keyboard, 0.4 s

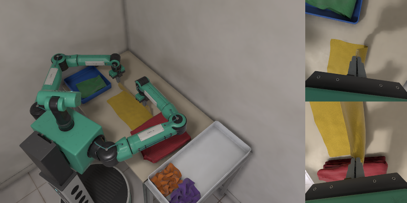R -57 1390 1060, 3 100 -4, 75 0 66, 2. L -259 1391 1281, -1 100 0, 75 0 66, 2. Base. Camera 1543, 0 79 61, 100 0 0

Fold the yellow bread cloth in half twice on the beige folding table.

R> a30 f20 s30 k3 q1 l2 z3 L> a32 f20 s31 q1 x2
